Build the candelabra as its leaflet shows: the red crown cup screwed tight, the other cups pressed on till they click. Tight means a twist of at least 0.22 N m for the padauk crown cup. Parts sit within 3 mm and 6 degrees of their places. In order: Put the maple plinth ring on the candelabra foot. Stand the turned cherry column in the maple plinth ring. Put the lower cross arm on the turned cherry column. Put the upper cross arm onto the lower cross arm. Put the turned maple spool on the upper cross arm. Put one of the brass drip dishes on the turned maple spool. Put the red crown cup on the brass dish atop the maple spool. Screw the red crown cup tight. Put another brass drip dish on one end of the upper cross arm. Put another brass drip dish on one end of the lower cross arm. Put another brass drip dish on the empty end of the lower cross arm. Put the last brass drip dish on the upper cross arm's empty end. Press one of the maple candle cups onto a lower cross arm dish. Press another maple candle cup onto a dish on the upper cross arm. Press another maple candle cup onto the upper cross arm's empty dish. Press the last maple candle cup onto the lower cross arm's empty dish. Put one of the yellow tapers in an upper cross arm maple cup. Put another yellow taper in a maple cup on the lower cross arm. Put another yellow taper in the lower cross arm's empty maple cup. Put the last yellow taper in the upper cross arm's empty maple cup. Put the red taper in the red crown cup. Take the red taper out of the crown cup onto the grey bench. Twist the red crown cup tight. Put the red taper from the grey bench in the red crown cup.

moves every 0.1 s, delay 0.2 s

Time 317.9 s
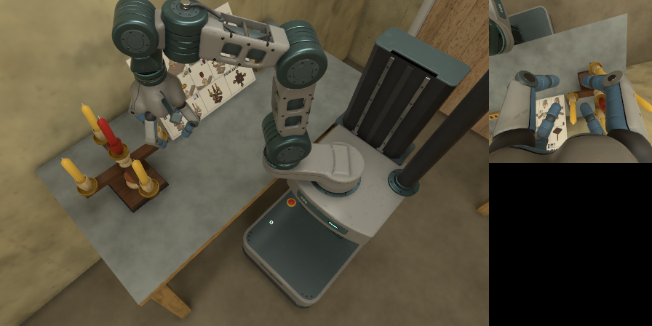C559 R454648365500600500403501523061t500460658i540500657m500540658r460500658e522606372

R456506524
R454512514
R454518505
R460525494
R468530488
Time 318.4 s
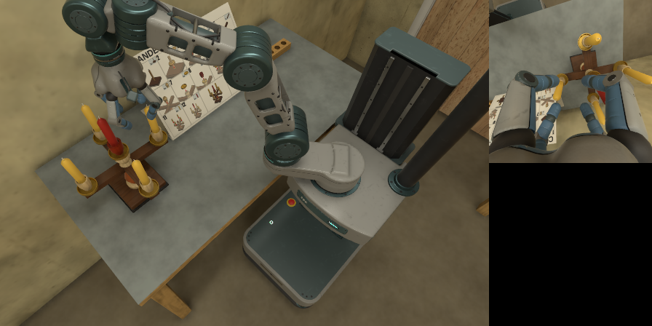C559 R431653375501600500403501523061t500460658i540500657m500540658r460500658e498613375

R476529486
R481525487
R486520490
R490514493
R494507496
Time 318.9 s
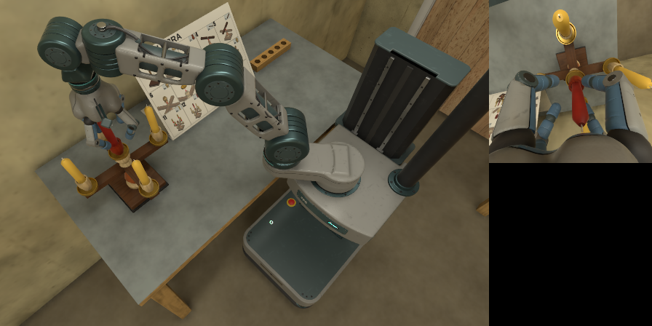C559 R419667370500600500403500523061t500460658i540500657m500540658r460500658e488619371

hold
R500500499
hold
Rt500505500i495500500m500494500r505500500
hold
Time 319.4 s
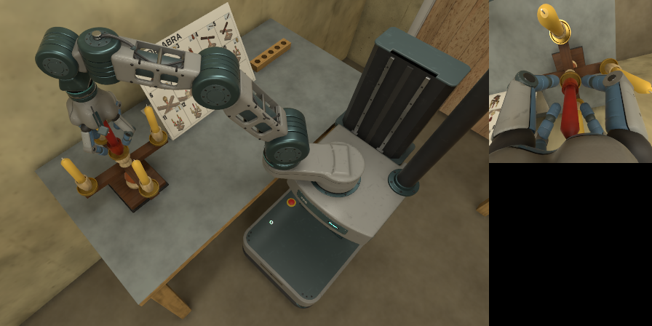C559 R417668369500600500403500523061t500460658i540500657m500540658r460500658e487620371

Rt500505500i495500500m500494500r505500500
Rt500505500i495500500m500494500r505500500
Rt500505500i495500500m500494500r505500500
Rt500505500i495500500m500494500r505500500
Rt500505500i495500500m500494500r505500500
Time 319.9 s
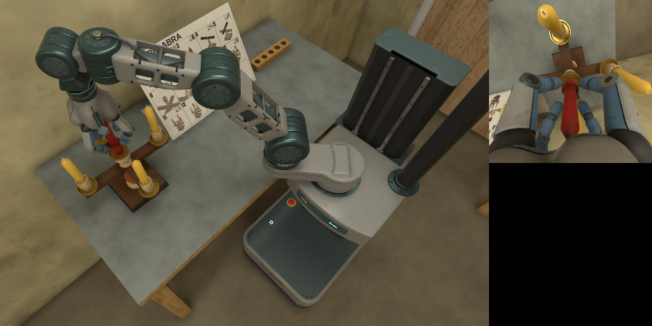C559 R417668369500600500403500523045t500468658i533500657m500531658r467500658e487620371

Rt500505500i495500500m500494500r505500500
Rt500505500i495500500m500494500r505500500
Rt500505500i495500500m500494500r505500500
Rt500505500i495500500m500494500r505500500
Rt500505500i495500500m500494500r505500500
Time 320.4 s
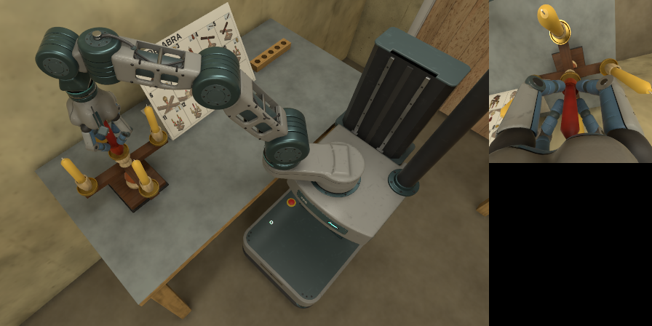C559 R417668369500600500403500523028t500475658i526500657m500523658r474500658e487620371

Rt500505500i495500500m500494500r505500500
Rt500505500i495500500m500494499r505500500
Rt500501500i495500500m500499499r505500500
Ri495500500r503500500
Ri498500500r500500499
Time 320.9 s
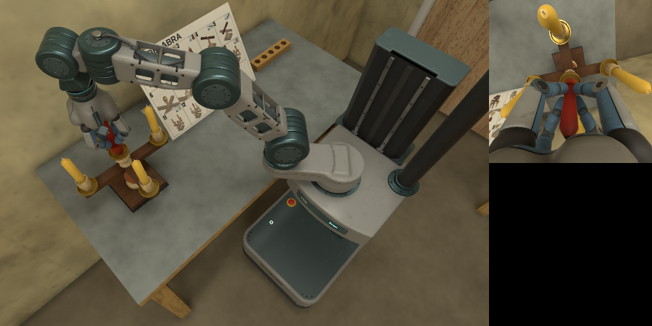C559 R417668369500600500403500523018t500481658i519500658m500518659r480500658e487620371

Rt500507497i494500497m500490496r508500496
Rt500511495i488500493m500483493r515500493
Ri488500493m500484493
R500500500
hold
R500498500
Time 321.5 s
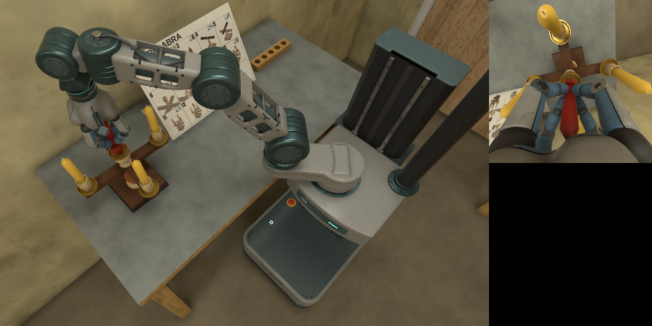C559 R417668369500600500403500523016t500482657i517500657m500517658r482500658e487620371

R500489500
R500479499
R501475497
R502478492t500511495i487500493m500484491r515500492
R504484477t500512494i485500492m500482490r517500491
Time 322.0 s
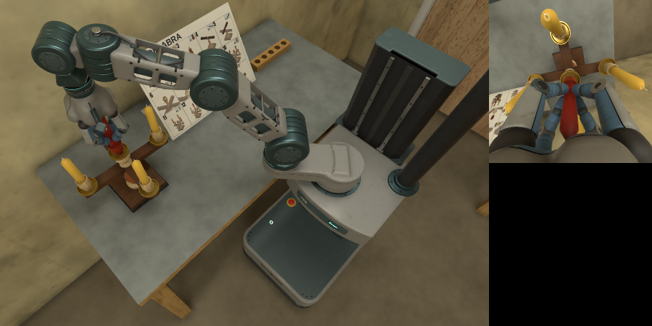C559 R417663368500600500403500523016t500482657i517500657m500517658r482500658e485622370

R507489461t500513494i483500491m500480489r519500490
R510493448t500511495i486500493m500483491r516500492
R513495441t500509496i489500494m500486493r513500493e507496472
R516500438e511494473
R518505440t500510495i487500493m500484492r515500492e516490474
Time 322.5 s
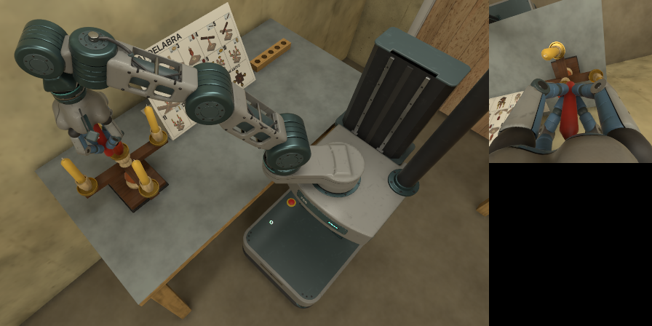C559 R421656350500600500403500523015t500482657i517500657m500516658r482500657e485623358

R523512446t500512494i485500492m500482490r517500491
R527519455t500513494i483500491m500480489r519500490
R530526473
R531531487e531483513
R533534500t500512494e528487525
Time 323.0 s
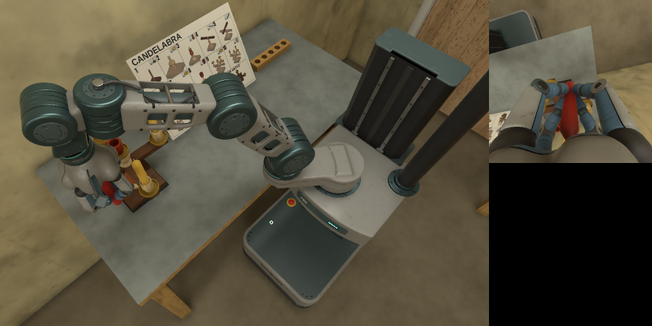C559 R433662322500600501403500523015t500482657i517500657m500516658r482500657e498615351

R535536508e528488529
R542537512
R546536514
R547534522
R544532531
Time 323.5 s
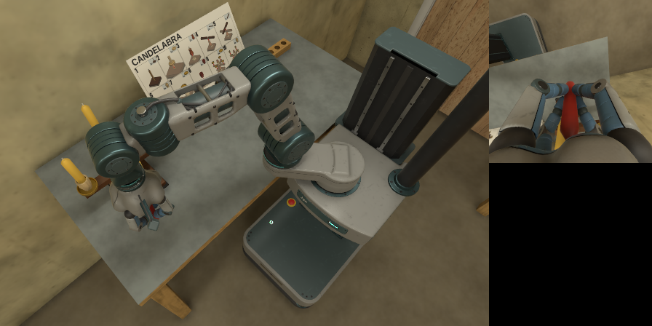C559 R452681324499600501403499523015t500482657i517500657m500516658r482500657e514608364

R538530541
R532528547
R526526552
R522524555
R518522556
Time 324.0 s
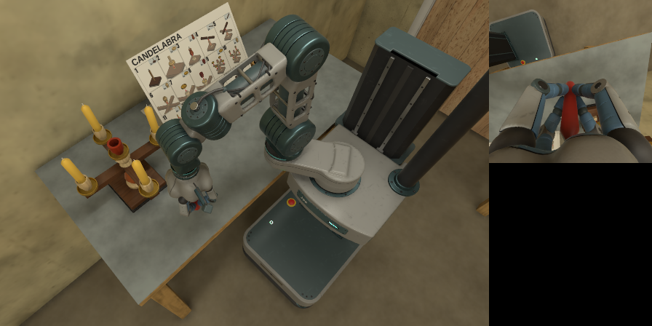C559 R472698343499600500403499523015t500482657i517500657m500516658r482500657e530605381

R514521554500500499500e515501524
R511519551e510501522
R510518549e507500521
R509517549e505500522
R509517551e504500521
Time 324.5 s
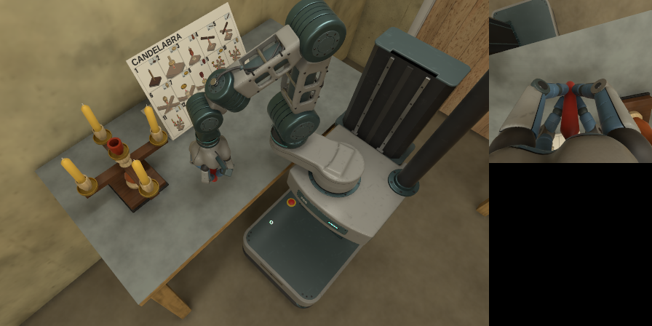C559 R480709372500600500403500523015t500482657i517500657m500517658r482500657e538605394

R507515548e503501518
R506513540e501502515
R503508524
hold
R500500500t500510496i486500493m499483491r516500492
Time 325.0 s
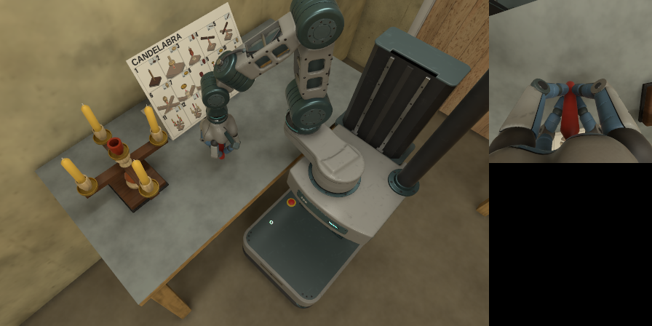C559 R484718396500600500403500523015t500482657i517500657m500517658r482500657e539606402

Rt500508497i488500495m499485493r513500494
Ri488500494
R500504500m499485492
R500509500m499485492
R500511500
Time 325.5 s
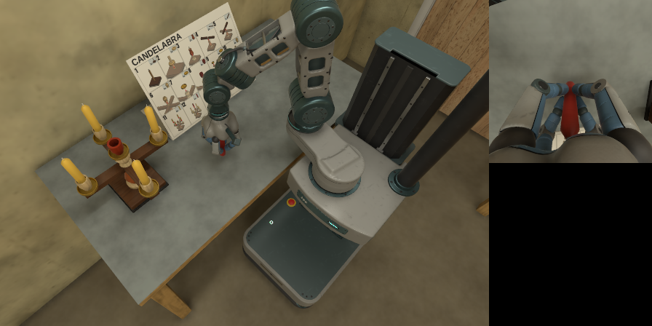C559 R484718397500600500403500523016t500482658i517500657m500517658r482500657e538606402

R500510500
R500506500
Rt500507497i490500495m499488494r511500495
Rt500503499i496500498m500495498r504500498
Rt500499500i501500500m500501500r499500500
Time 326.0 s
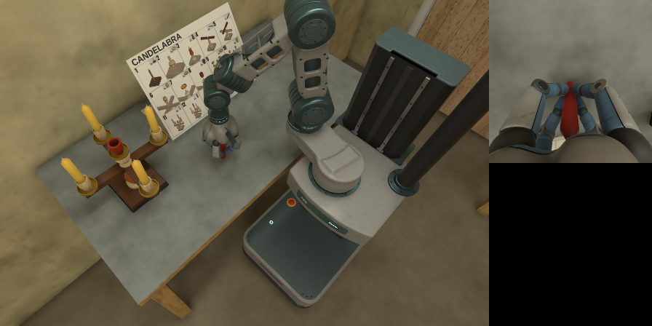C559 R484722397500600500403500523016t500482658i517500657m500517658r482500657e535607402

Rt500497500i503500500m500503500r497500500
Rt500495500i505500500m500505500r495500500
Rt500485500i516500500m500517499r484500500
Rt500480500i521500500m500522499r480500500
Ri517500500m500517499
Ri509500500
Rt500498500
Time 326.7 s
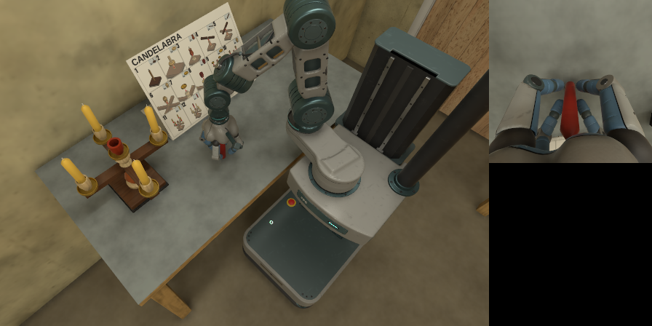C559 R484723397500600500403500523053t500464658i535500658m500535658r465500658e535607402

Rr499500500
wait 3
R500499499
R500487499
R500472500
R500461501
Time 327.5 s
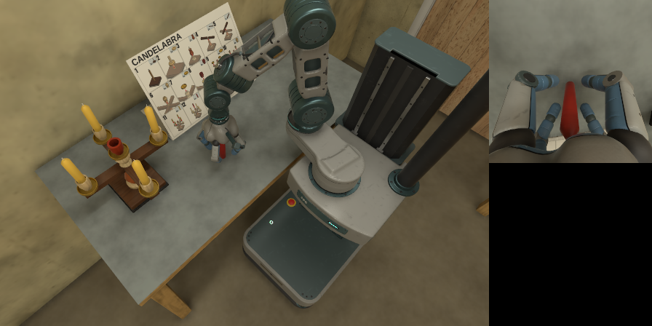C559 R484721396500600500403500523062t500459658i540500658m500541657r459500658e537606402

R500456500
R498456499
R496457498e516500504
R488455493500498499500
R480452487500497499500
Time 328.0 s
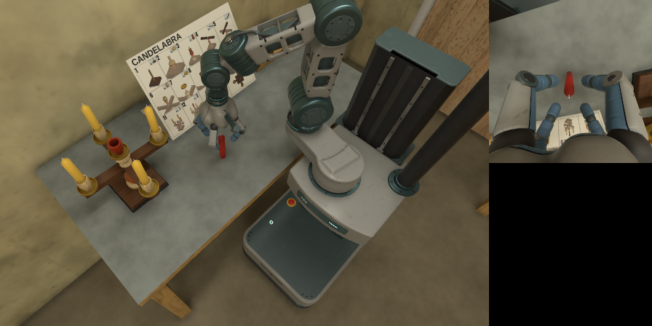C559 R483698396499600500403499523062t500459658i540500658m500541657r459500658e550605403

R471450481500496499500
R466449477500496500500t500506500i495500500m500496500r505500500
R462452474500495500500
R458457470501494499500i495500500m500496500r505500500
R453465468501494499500t500502499r503500499
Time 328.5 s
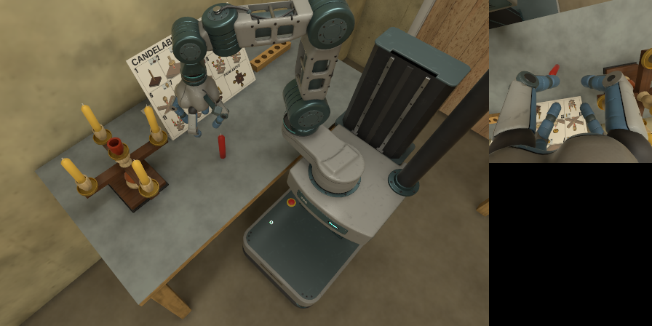C559 R468672386499600499401500516055t500464658i537500658m500538657r463500658e540606399

R449474466500495500500m500497500r502500500
R444485469500495500500r501500500
R440495474500494500500
R437508484500495501500
R438517493500495501500
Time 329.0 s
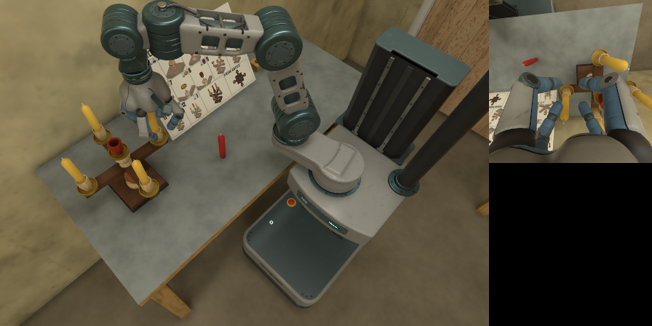C559 R441659370501600500400501506050t500466657i535500657m500535657r465500657e509611384

R447521500501496501500
R459521502
R477514502500499501500
hold
hold
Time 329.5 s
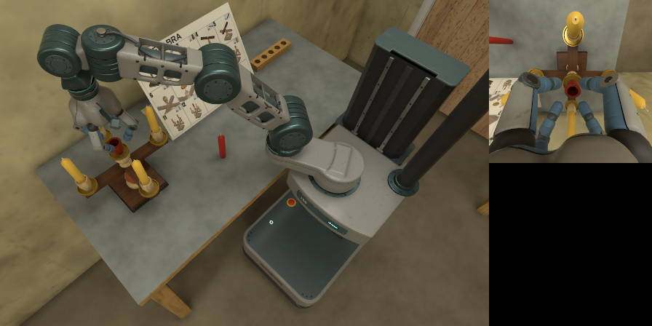C559 R417668368501600500400501500049t500466657i535500657m500534657r465500657e485624377

hold
R499511500
R499521500
R500522501
R500517501
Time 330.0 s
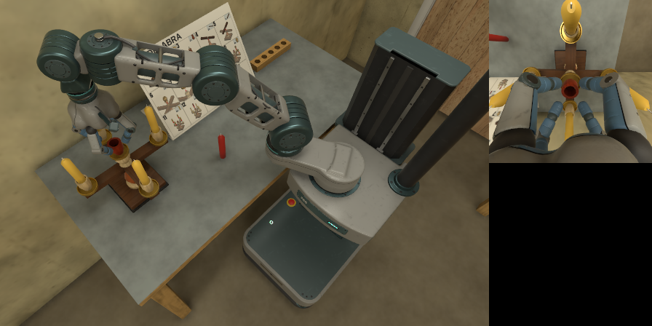C559 R417673369501600500400501500049t500466657i535500657m500534657r465500657e486624377

R500509500
hold
hold
Rt500504500i495500500m500496500r505500500
hold
Rt500504500i495500500m500496500r505500500
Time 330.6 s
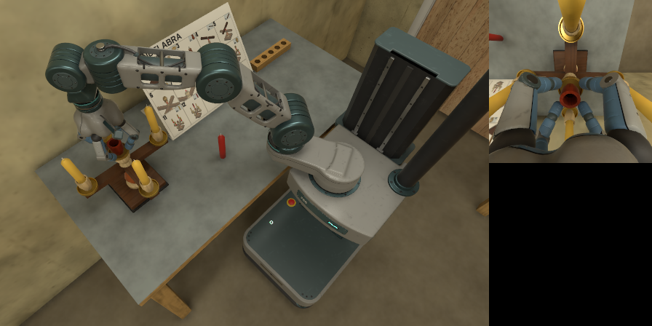C559 R417677369500600500400500500049t500466657i534500657m500534657r466500657e487624378

Rt500504500i495500500m500496500r505500500
Rt500504500i495500500m500496500r505500500
Rt500504500i495500500m500496500r505500500
Rt500504500i495500500m500496500r505500500
Rt500499501i500500499m500496501r500500499
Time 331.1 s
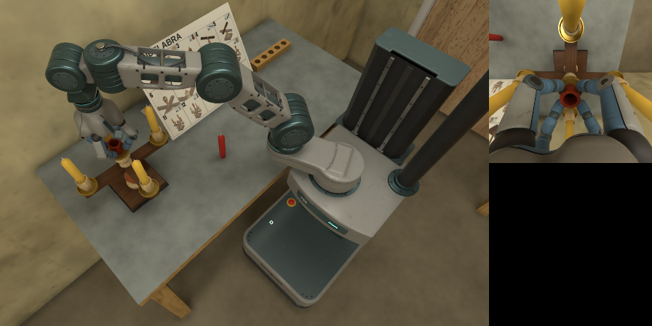C559 R417677369500600500400500500035t500473657i526500658m500527657r473500658e487624378

Rt500498500i500500499m500496500r500500499
Rt500508496i487500494m500489495r513500494
Rt500517492i474500488m500478488r526500488
Rt500523489i466500481m500469481r534500481
Rt500521490
R501499500500499500500m500471482
R501499500500498500500
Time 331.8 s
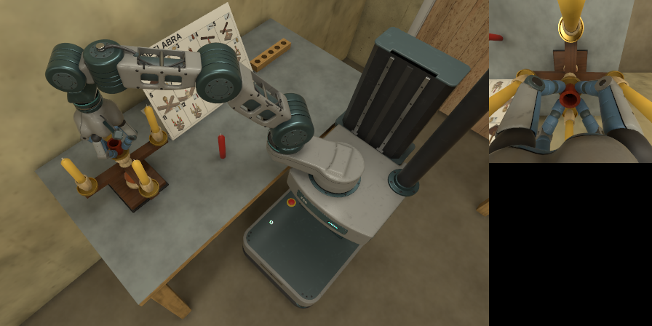C559 R417677369500600500400500500029t500474657i524500657m500523657r476500657e487624378

R501499500500497500500
hold
R501499500500498500500
R501499500500497501500
R501499500500497501500
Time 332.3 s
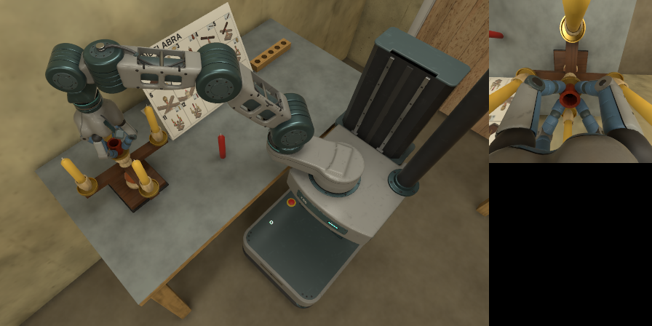C559 R417677369500600500400500496029t500475656i524500657m500523657r476500657e487624378

R500499500500497500500
R500499500500497499500
R500499500500497500500
R500499500500497501500
R501499500500497500500
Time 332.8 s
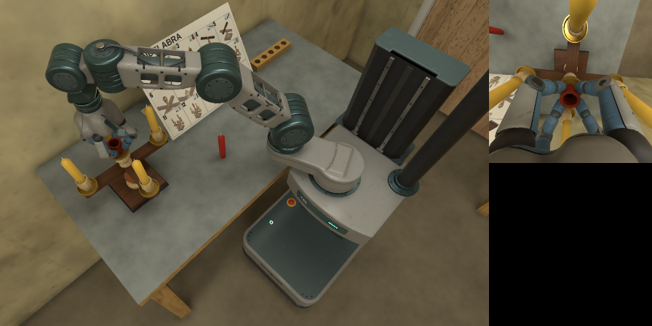C559 R417677369500600500400500492029t500475656i524500657m500523656r476500657e487624378

R500499500500497500500
R500499500500497500500
R501499500500496500500
R500499500500496500500
R500499500500497500500
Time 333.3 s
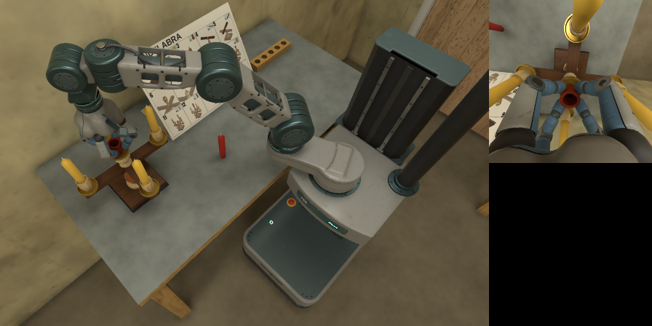C559 R417677369500600500401500487029t500475656i524500657m500523656r476500657e487624379

R500499500500497500500m500472483
R500499500500496500500
R500499500500496500500
R500499500500496501500
hold
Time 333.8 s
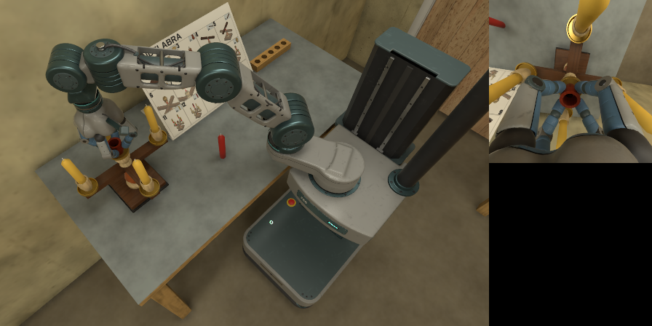C559 R417677369500600500402500483029t500475656i524500657m500523656r476500657e487624379

R500499500500497500500
R500499500500496500500
R500499500500496500500
R500499500500496500500
Ri467501481m500472484r533501481
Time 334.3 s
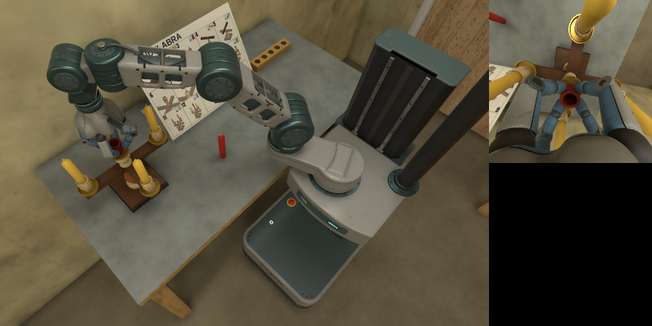C559 R417677369500600500402500478029t500475656i524500657m500523656r476500657e488624379

R500499500500497500500
R500499500500496500500
R500499500500496500500
R500499500500496500500
Ri467501480r533501480e500503503
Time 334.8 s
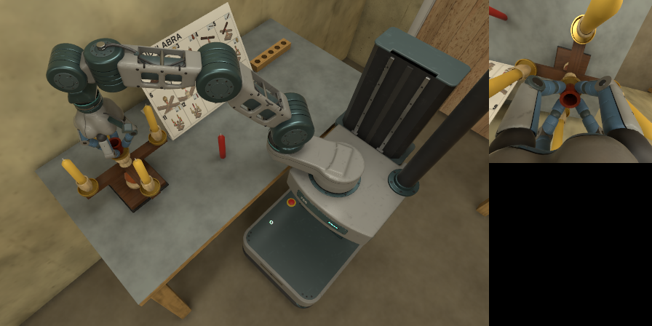C559 R417677369500600500404500474029t500475656i524500657m500523656r476500657e487624379

R500499500500498500500
hold
hold
R500499500500519500500
R500499500500536500500i467501480m500473484r533501480
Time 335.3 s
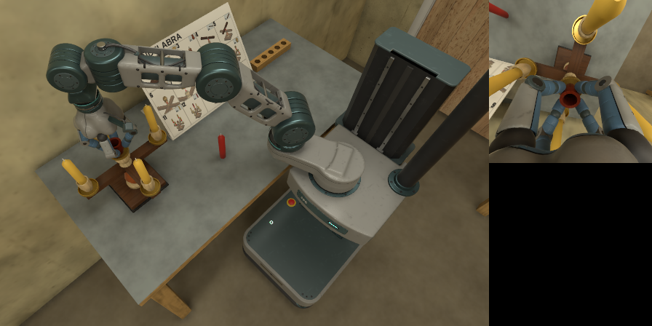C559 R417677369500600500404500472029t500475656i524500657m500523656r476500657e487624379

R500499500500528500500i467501480r533501480
R501499500500511501500i467501480r533501480e501499502
Ri467501480r533501480
R500499500500501500500i467501480r533501480
Ri467501480r533501480
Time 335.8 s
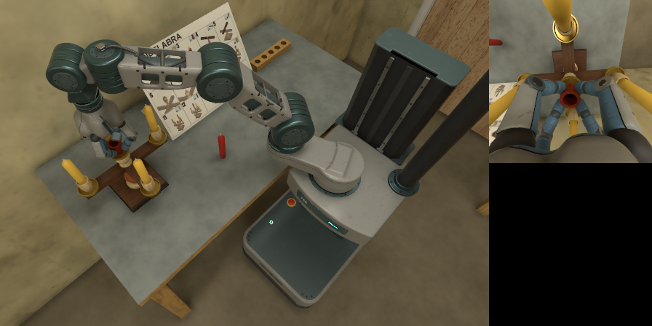C559 R417677369500600500400500506029t500475656i524500657m500523657r476500657e488623379

Ri467502480m500473485r533502480
Rt500515493i474501486m500479489r526501486
Rt500505498i491500496m500493497r509500496
R500500500t500499500i501500500m500501500r499500500
Rt500497500i503500500m500503500r497500500
Rt500495500i505500500m500505500r495500500
Rt500490500i511500500m500512500r489500500
Rm500510500
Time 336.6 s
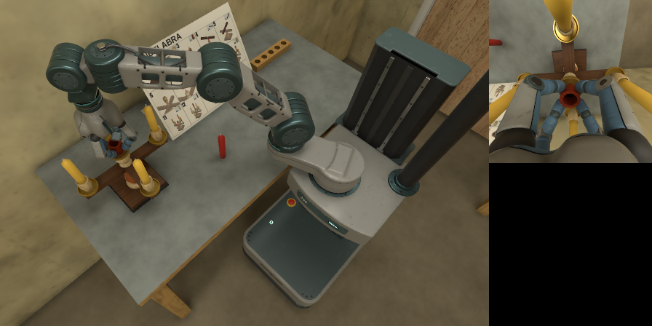C559 R417677369500600500400500506035t500472657i527500657m500526657r473500657e488624379

Rt500495500i506500500r494500500
hold
Rt500500501
hold
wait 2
R500487500m500500501e500496495
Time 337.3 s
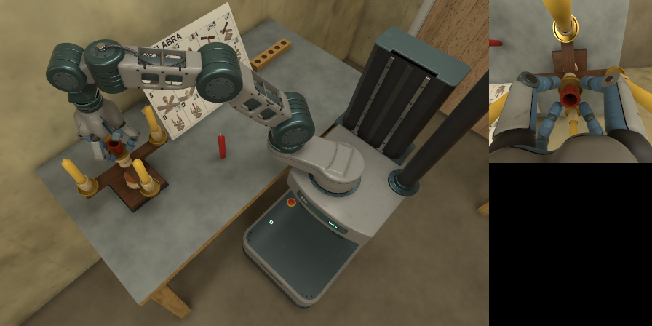C559 R417677369500600500400500507054t500463658i536500657m500536657r464500657e488624379

R502474500e499495493
R511465499
R523463501
R537464505500501500500
R549471507500502500500
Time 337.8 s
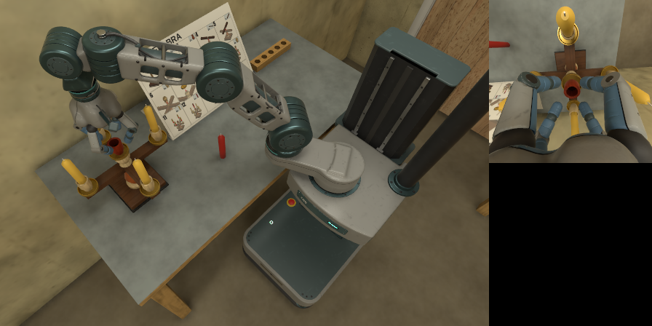C559 R421664369500600500400500507054t500463658i536500657m500536658r464500657e491620377

R556485512
R557498517500502499500t500506500i495500500m500494500r505500500
R555512522
R551522524500501499500t500506500i495500500m500494500
R547531524500501499500t500506500i495500500m500494500r505500500e549495524
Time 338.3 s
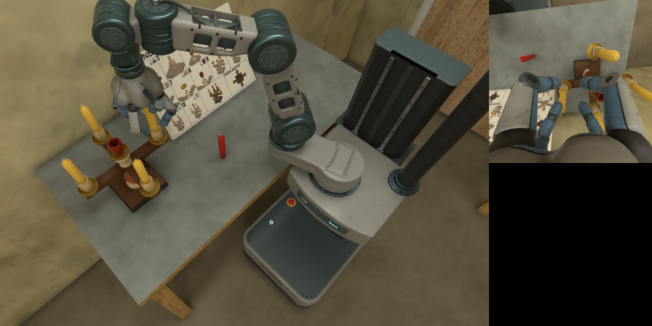C559 R449659376499600500401499510046t500468658i533500657m500533658r467500657e520607387

R543537523500502499500i495500500r505500500
R539541523500502499500t500502499i499500500m500498499r501500500
R536543521t500507497i491500497m500490496r509500497
R534544520500501499500t500501500i498500500m500499500r502500500
R533543519t500499501
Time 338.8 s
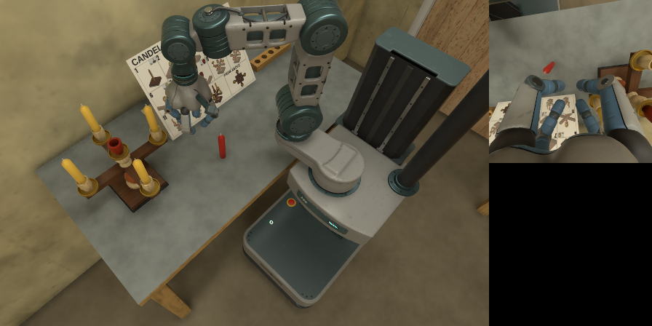C559 R471679389499600500401499512032t500474657i527500657m500526657r473500657e543605397

R527536516499501500500
R521527512499501500500
R512515507
hold
hold
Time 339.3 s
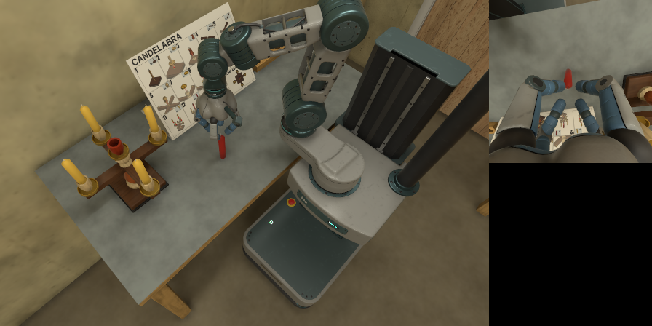C559 R484696396500600500401500514033t500474658i526500657m500526658r474500657e552606400

hold
R500511501500492500500
R500523502500486500500
R500533502500489500500
R500538500e478499503
R500538500e475500505
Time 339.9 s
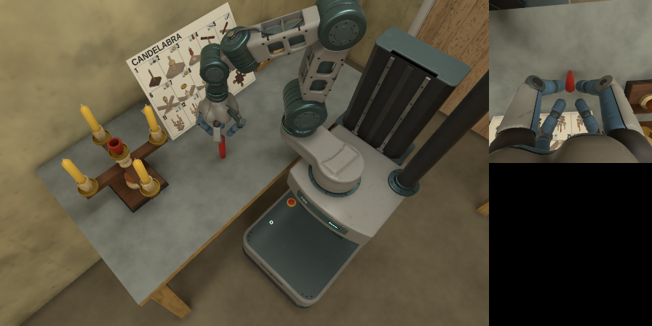C559 R484702397500600500400500502033t500474658i526500657m500526658r474500657e548606400

R501536500e476502505
R500529500e480503504
R500520500t500505500i496500500m500495500r504500500e486504503
R500510500e493502502
Rt500506500i495500500m500494500r505500500e498501501
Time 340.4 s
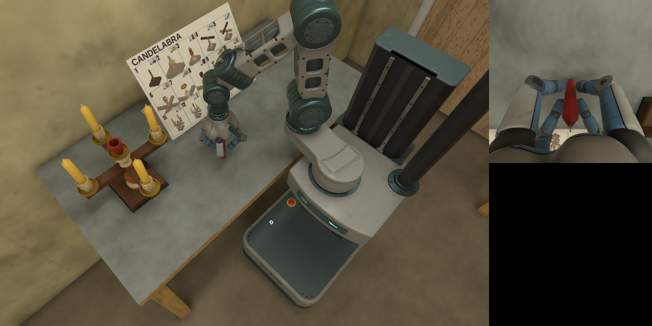C559 R484721397500600500400500500033t500474658i526500657m500526658r474500657e536606402

Rt500506500i495500500m500494500r505500500
Rt500505500i495500500m500494500r504500500
R500500500i495500500m500494500r505500500
Rt500500499i501500500m500500499r505500500
Rt500504498i496500498m500495497r502500498
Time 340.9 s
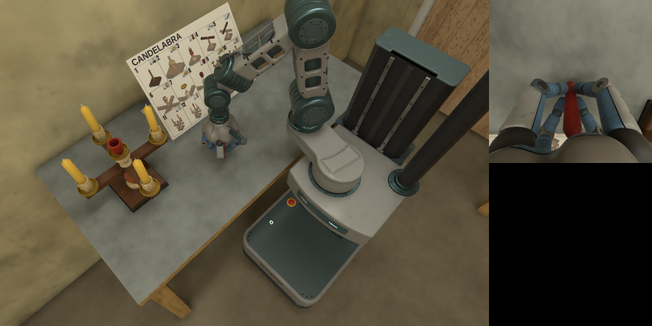C559 R484722397500600500400500500018t500481658i520500658m500519659r481500658e536607402

Rt500509496i489500495m500488494r508500495
Rt500511496i485500493m500484493r512500494
R500498500t500510496
R500488500m500485493
R499476500
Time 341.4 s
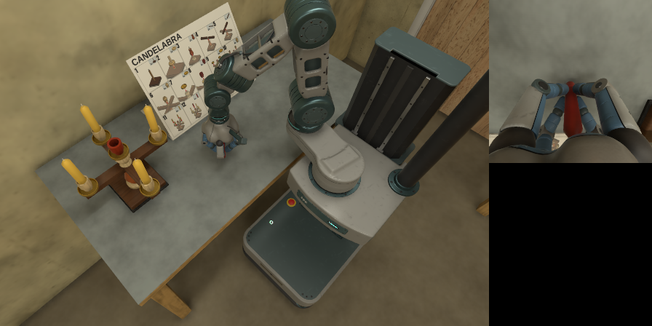C559 R484722397500600500400500500016t500483658i519500657m500518658r483500657e536607402

R497467498
R492461495t500511494i485500492m500483491r513500493
R485454491t500512494i483500491m500481490r514500492
R479447487t500513493i481500490m500480489r516500491
R475445485
